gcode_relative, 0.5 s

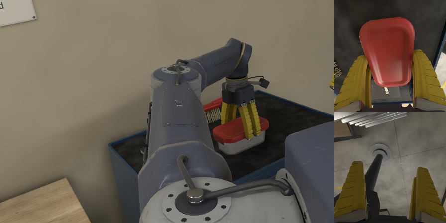R 429 -124 1255, 0 0 -100, 16 -99 0, 110. L 782 83 1012, 0 0 -100, -88 -48 0, 93. Camera -229 235 1541, 92 6 -39, 0 -99 -14

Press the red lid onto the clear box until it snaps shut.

T2 G91 G1 X-0.2 Y0.2 Z3.2 A0.0 B0.0 C0.0 S110.2
